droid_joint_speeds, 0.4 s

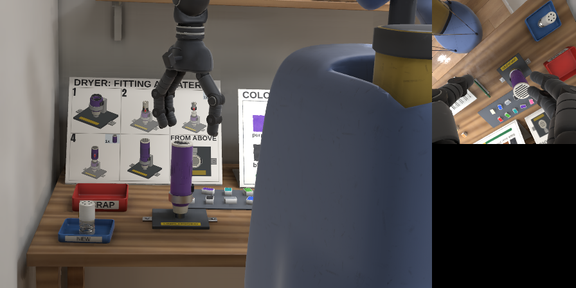R joints 130 9 -103 108 -71 36 157, 599 140 252, -1 0 -100, 84 55 -1, 101, tips 0 -67 177, 15 57 178, -15 56 178. Torso joints 529. Camera -844 617 584, 91 -34 -24, -34 -94 4

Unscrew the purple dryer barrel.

[-0.10, -0.01, -0.14, -0.23, -0.04, -0.07, 0.09, 0.50, 0.000, 0.029, 0.000, 0.000, -0.018, 0.000, 0.000, -0.019, 0.000, -0.002]
